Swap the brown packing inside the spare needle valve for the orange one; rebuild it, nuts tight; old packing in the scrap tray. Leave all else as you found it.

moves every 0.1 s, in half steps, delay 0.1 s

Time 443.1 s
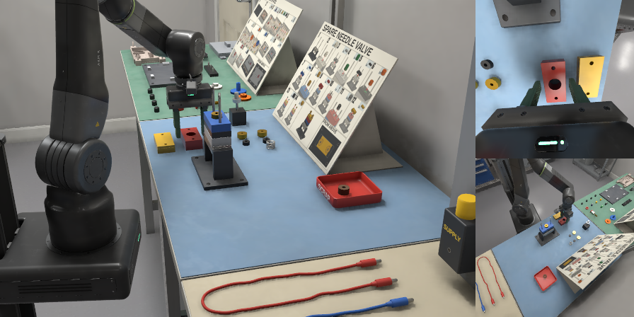C524 R469645605500600499403500476056e424523555

R501508497
hold
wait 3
R499500498500500500493
hold
hold
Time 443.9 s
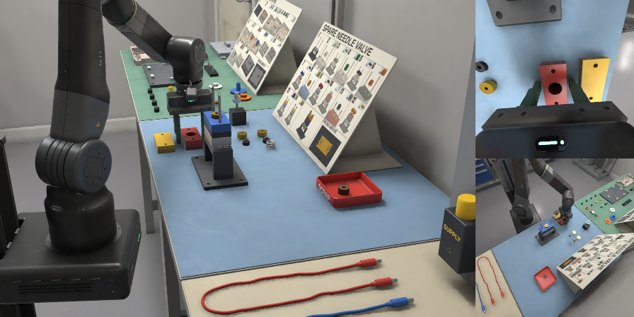C524 R469647605500600500403500476056e425524557

R499498498502500499504
R499498498502500499493
hold
R499500498
hold
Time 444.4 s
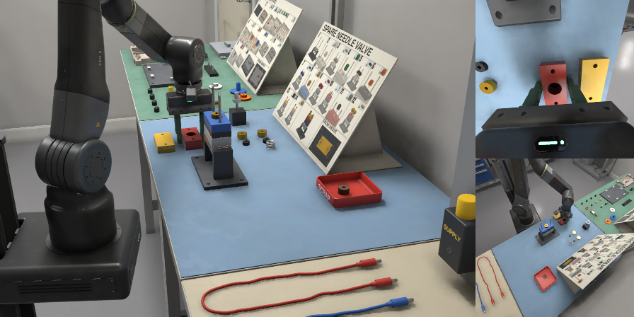C524 R469647605500600500403500476050e424524556

hold
R499500498500500500493
hold
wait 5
R500492500
R500482500
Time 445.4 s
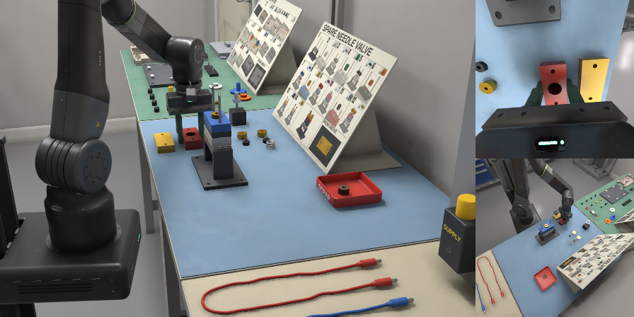C524 R469647605500600500403500476044e424524556

R500468500
R499454498
R499438498
R503426497
R503418492
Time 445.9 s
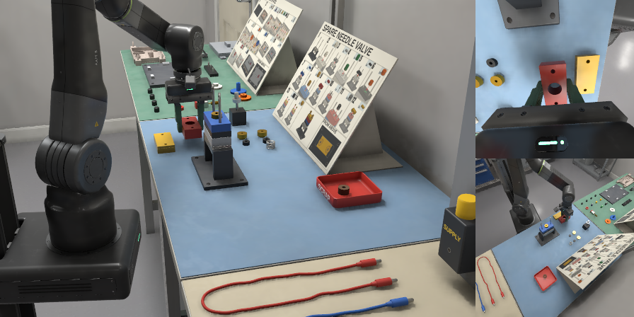C524 R469638605500600500403500476044e421522550

R503412490
R505408485
R508406482
R510408477
R514408469
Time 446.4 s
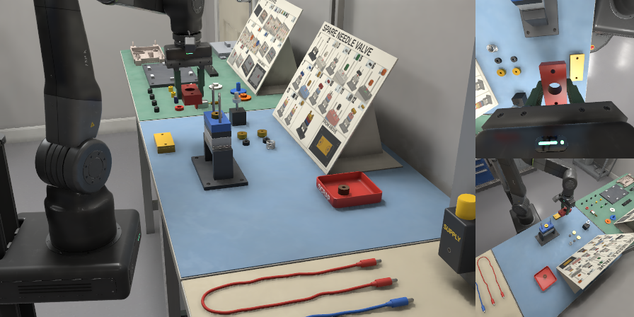C524 R470614602500600500403500476044e414521537

R515412462
R515418456
R521432444
R529446431
R533466420
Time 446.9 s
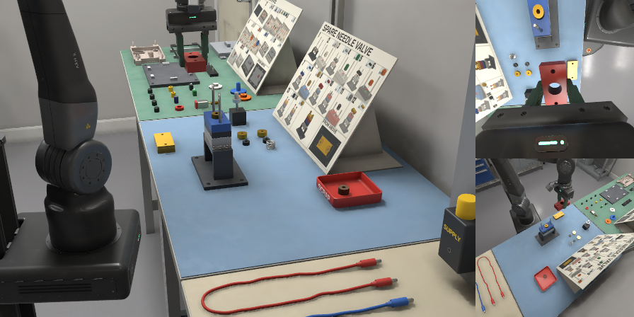C524 R474592591500600501403500476044e408521527

R537484414
R541496413
R540502416
R536508428
R529514443
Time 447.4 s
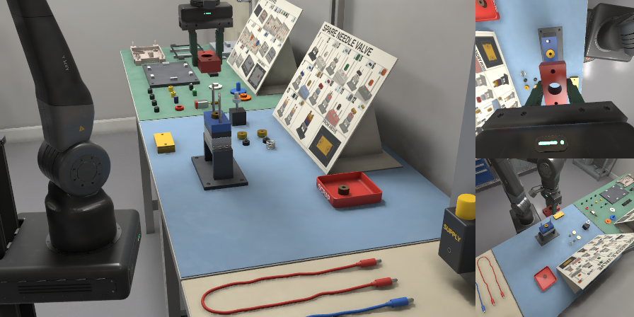C524 R484587569500600501403500476044e402521525

R518526465
R508534486
R501530497
R500518500
hold
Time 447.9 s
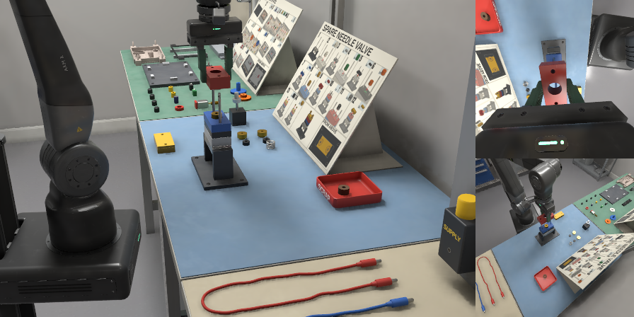C524 R488594561500600500403500476044e403521527

hold
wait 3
R499500498
R499502498
R499502498
hold
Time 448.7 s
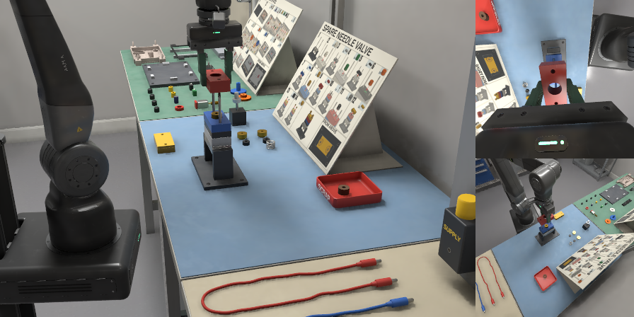C524 R488595561500600500403500476044e403521527

R499502498
R499506498
R499508498
R501508497
R502508499
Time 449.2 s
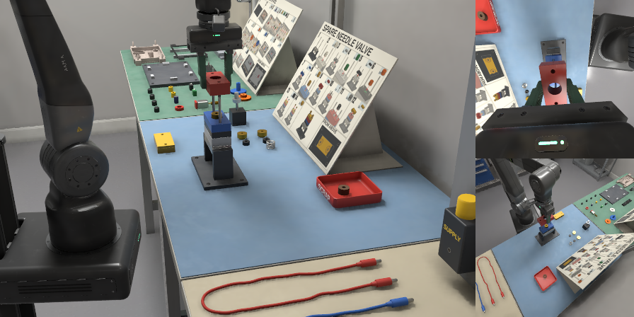C524 R487597561500600500403500476044e403521527

R502508499
R499508498
R499508498
R499508498
R499508498
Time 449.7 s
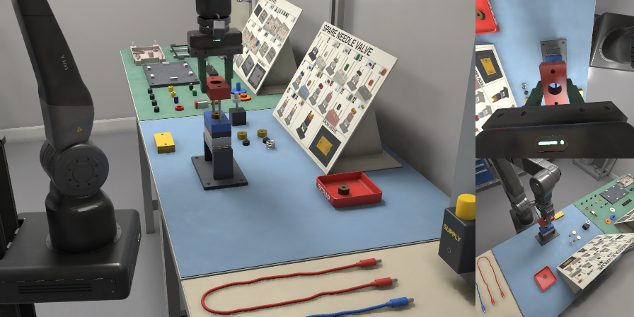C524 R488599561500600500403500476044e403521528

R499498498
hold
hold
hold
hold
hold
hold
R501500497
hold
R501502497
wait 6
R501500497
hold
hold
R501502497
hold
hold
hold
R501500497
hold
hold
R501502497
hold
hold
hold
hold
R501500497
hold
hold
R501502497
hold
hold
hold
hold
R501500497
hold
hold
R501502497
hold
hold
hold
hold
R501500497
hold
hold
hold
hold
R500500500
hold
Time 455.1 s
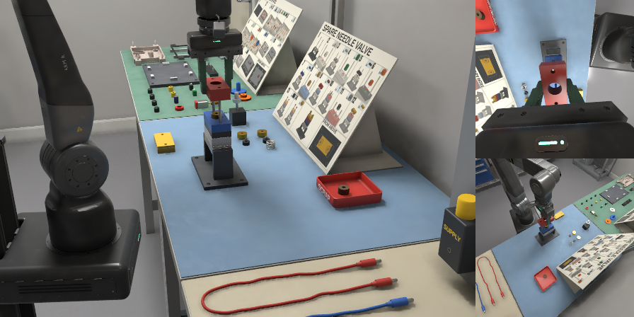C524 R488600561500600500403500476044e403521528

R500502500
hold
R500500500
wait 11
R500500500
R500502500
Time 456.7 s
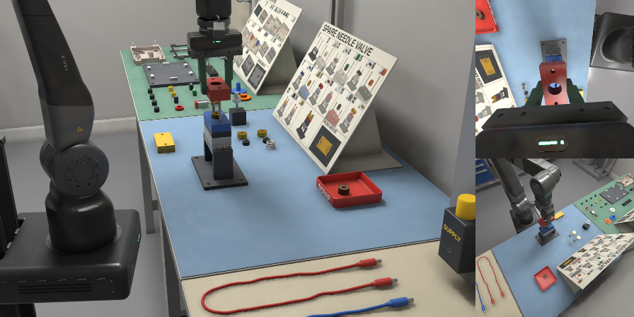C524 R488600561500600500403500476044e403521528

R499502498
R499502498
R500504500
R500506500
R500508500
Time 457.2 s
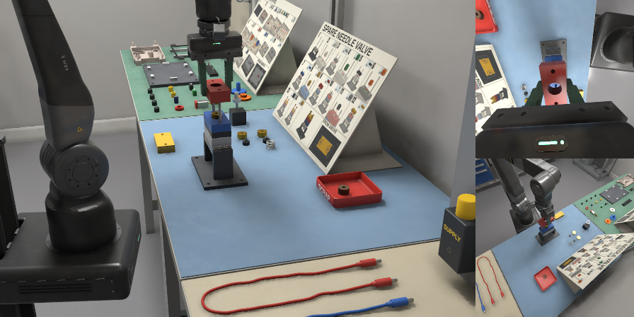C524 R488601561500600500403500476044e404521528

R500508500
R500508500
R499508498
R499508498
R499506498
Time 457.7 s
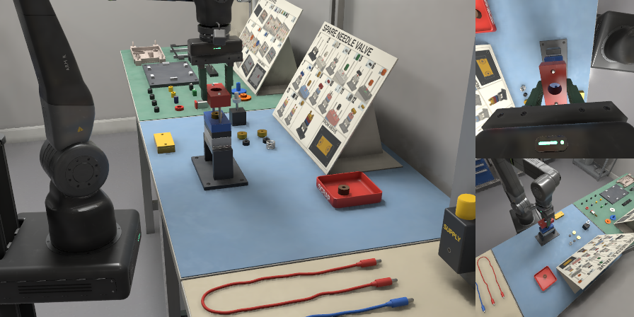C524 R488604561500600500403500476044e404521528

R500506500
R500508500
R500508500
R500508500
R500508500
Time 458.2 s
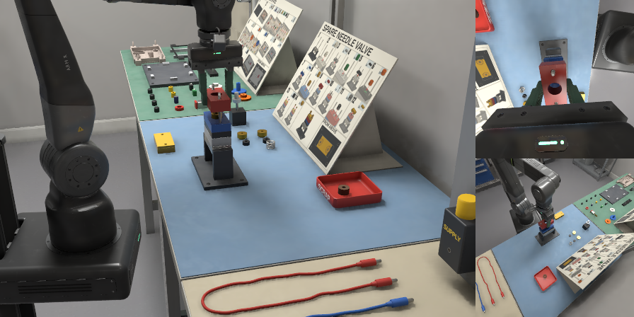C524 R488606561500600500403500476044e405521529

R497508499
R497508499
R500506500
R500508500
R499508498
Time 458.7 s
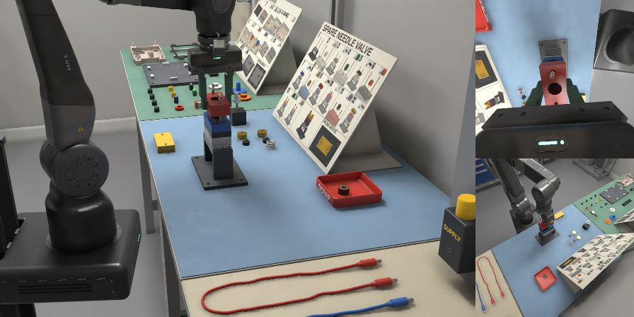C524 R487609561500600500403500476044e405521529

R499508498
R499508498
R498508501
R498508501
R500508500
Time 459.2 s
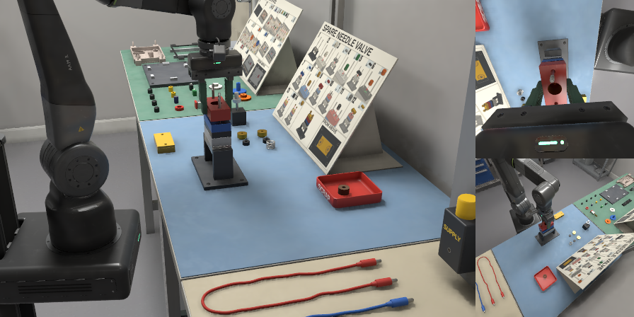C524 R487612561500600500403500476044e406521529

R499508498
R499508498
R500506500
R500498500
hold
hold
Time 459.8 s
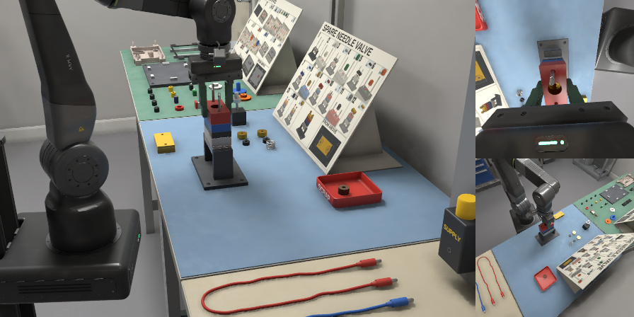C524 R487613561500600500403500476044e407521530

hold
hold
hold
R500500500500500500514
R500500500500500500512
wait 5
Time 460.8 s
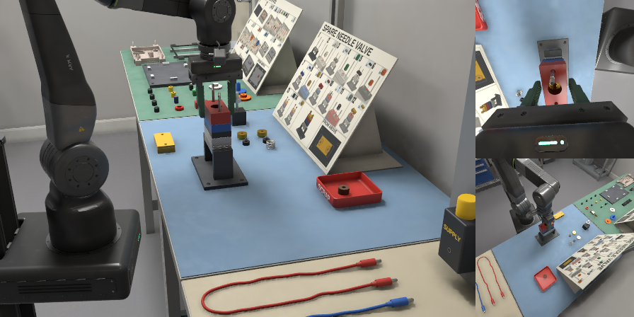C524 R487613561500600500403500476056e407521530

hold
R499490498
R497480499499500503493
R498466501
R501452502
R501436504500500500493
R501428508
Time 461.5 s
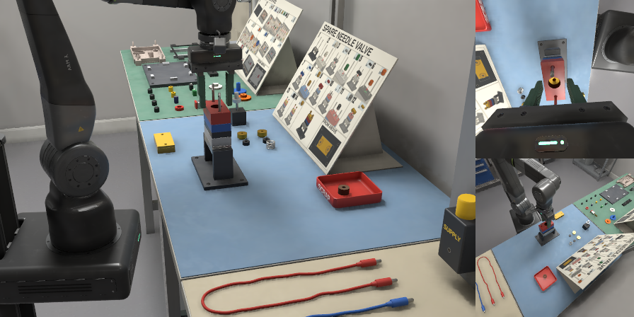C524 R487606561499600500403499476049e405521529

R504430526500500500493
R506442549
R510474569500500500497
R511504584
R511516588
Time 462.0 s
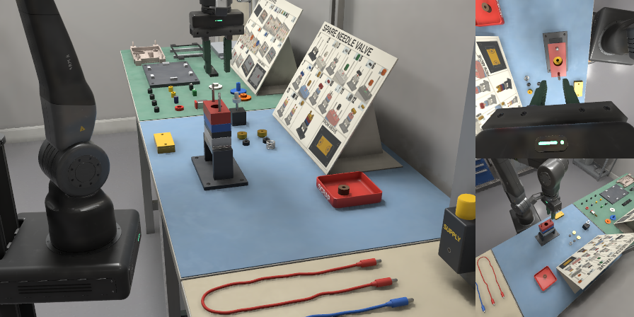C524 R489591571500600500403500476032e407521529

R511514588
R510514586
R510516586
R510516586
R511516588
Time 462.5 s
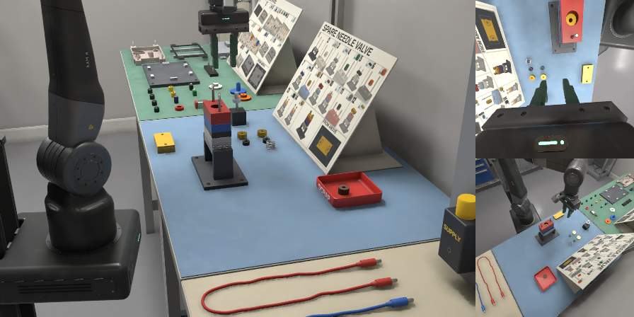C524 R492595595499600499403499476032e419521541

R514520585
R515524582
R513528581
R510530580
R509532578
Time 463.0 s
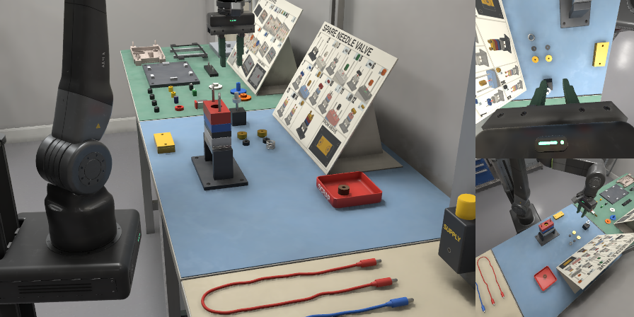C524 R496601618499600499403499476032e430524557

R510538575
R510548569
R508556559
R505564539
R501566519
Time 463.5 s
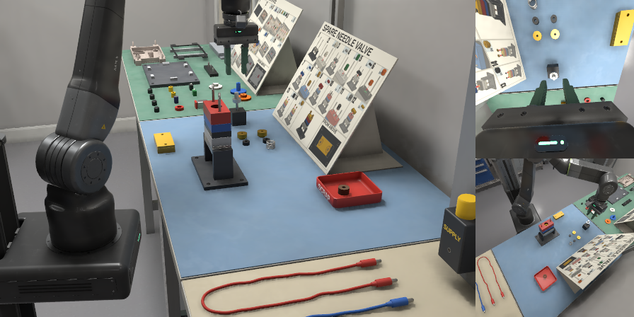C524 R499613638499600499403499476032e438531573

R500558504
R499546498
R499532496
R499518496
R499508498
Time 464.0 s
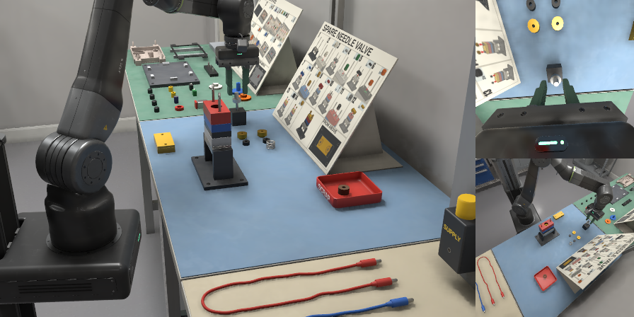C524 R499628641499600500403499476032e441534578

hold
hold
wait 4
R499496496
hold
hold
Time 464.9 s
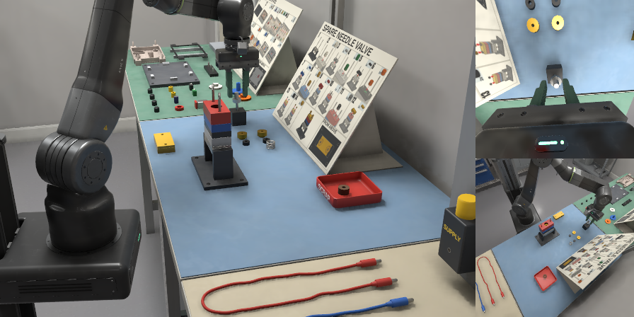C524 R499629640499600500403499476032e441534578

hold
R499498498500500500492
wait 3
R497500499500500500492
R497500499500500500492
R499498498500500500492
